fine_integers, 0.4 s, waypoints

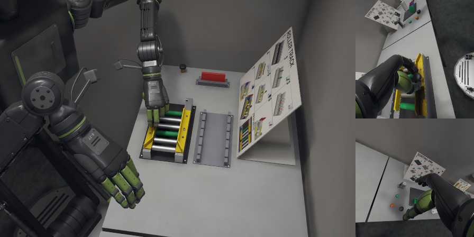R 487 -229 373, 0 0 -100, 100 0 0, 96, tips 15 -12 123, 21 106 124, 4 106 125, -13 107 122, -28 104 102. L 301 213 82, 0 -1 -100, -65 76 0, 30, tips 15 -24 124, 24 -70 125, 6 -69 125, -10 -40 66, -21 -39 59. Base. Camera 807 -580 991, -33 64 -70, 88 47 1
48723,-22867,37307,-22200,-22209,25,9600,1495,-1194,12309,2111,10564,12424,395,10617,12530,-1255,10667,12163,-2815,10435,10223,30082,21338,8190,10778,-29435,91,3005,1525,-2437,12425,2364,-6968,12495,635,-6915,12547,-979,-4050,6550,-2131,-3920,5926,0,0,0

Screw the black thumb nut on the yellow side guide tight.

48718,-22883,37313,-22206,-22210,10,9600,1493,-1193,12310,2112,10562,12425,393,10616,12531,-1256,10666,12164,-2816,10434,10224,30082,21356,8184,10775,-29436,88,1940,1529,-2985,12424,2362,-6535,12493,638,-6508,12491,-985,-4094,6502,-2108,-3922,5899,-1,-9,-2
